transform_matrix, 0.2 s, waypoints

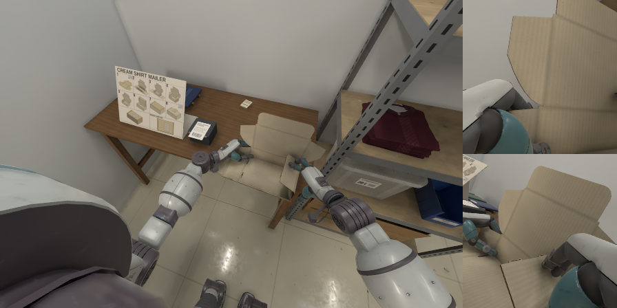R 518 -111 89, 30 29 -91, 83 39 40, 119, tips 22 -15 151, 30 134 152, 5 132 153. L 640 110 19, 28 -80 -53, -82 9 -57, 0, tips 26 -54 150, 29 -75 154, 7 -66 151. Base. Camera 99 24 756, 56 20 -80, 33 -94 0
right matrix: -0.474 0.829 0.297 0.518 0.872 0.393 0.292 -0.111 0.125 0.397 -0.909 0.089; gripper: 0.119; thumb: 0.022 -0.015 0.151; index: 0.030 0.134 0.152; middle: 0.005 0.132 0.153
left matrix: -0.504 -0.817 0.282 0.640 -0.593 0.089 -0.800 0.110 0.628 -0.570 -0.529 0.019; gripper: 0.000; thumb: 0.026 -0.054 0.150; index: 0.029 -0.075 0.154; middle: 0.007 -0.066 0.151
base: 0.000 0.000 0.000

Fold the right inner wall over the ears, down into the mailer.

right matrix: -0.443 0.843 0.305 0.516 0.890 0.372 0.264 -0.110 0.109 0.388 -0.915 0.085; thumb: 0.022 -0.018 0.149; index: 0.031 0.142 0.148; middle: 0.005 0.135 0.152
left matrix: -0.501 -0.819 0.280 0.641 -0.595 0.091 -0.799 0.109 0.629 -0.566 -0.533 0.012; thumb: 0.025 -0.075 0.140; index: 0.029 -0.056 0.146; middle: 0.006 -0.062 0.149
